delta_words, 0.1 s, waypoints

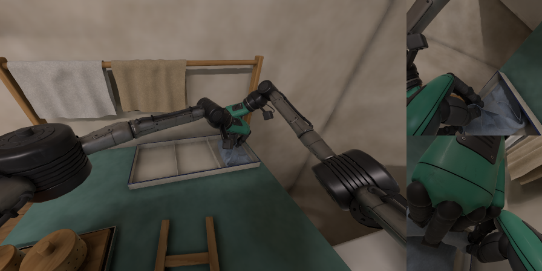R 111 326 544, -7 96 27, -100 -7 -1, 0, tips 14 38 125, 24 48 125, 6 49 125, -10 43 58, -22 41 52. L 131 328 454, 4 92 39, -96 13 -23, 0, tips 13 -40 125, 25 -49 125, 6 -53 125, -10 -43 56, -22 -42 51. Base. Head -6 26. Camera 424, 1 55 84, 100 -1 0

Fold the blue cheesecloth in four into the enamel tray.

R right 14 down 10 away 2 ccw 1 tipright 3t502510497i498496498m500497498r500500499l501500499 L right 14 down 9 away 3 tipaway 1 ccw 1 tipright 2 open 1t503482493i497508497m499508496r500500500l501501501 B500500500 E501503
